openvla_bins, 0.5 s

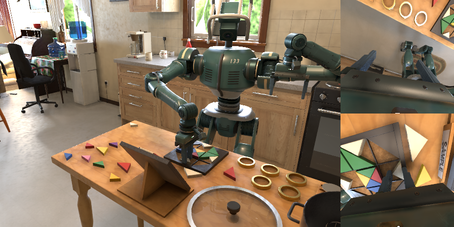R 71 186 1067, 0 93 36, -61 29 -73, 29. L 479 -80 1050, 1 93 36, -89 -16 43, 110. Base. Camera 590, -1 -93 -36

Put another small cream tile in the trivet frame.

127 127 128 129 128 128 75 128 128 128 128 128 128 255 128 128 128
